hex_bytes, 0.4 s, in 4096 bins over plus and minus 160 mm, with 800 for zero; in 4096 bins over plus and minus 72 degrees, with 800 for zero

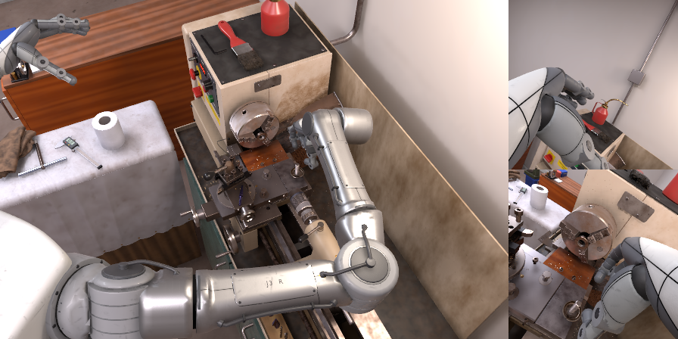R 87 956 764, -14 99 -3, -45 -4 89, 26, tips 15 21 122, 17 80 123, 7 47 80, -11 44 71. L -376 610 763, 93 37 3, -9 31 -95, 104, tips 9 10 133, 25 -112 135, 7 -113 135, -11 -113 131. Camera 1252, -3 80 60, 100 3 0

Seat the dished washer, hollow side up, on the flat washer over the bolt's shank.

8CF7EA4C875A6DA7D2BE9800800800800800800800800800800800800800800800800800800000800800800800800800800800800800800800
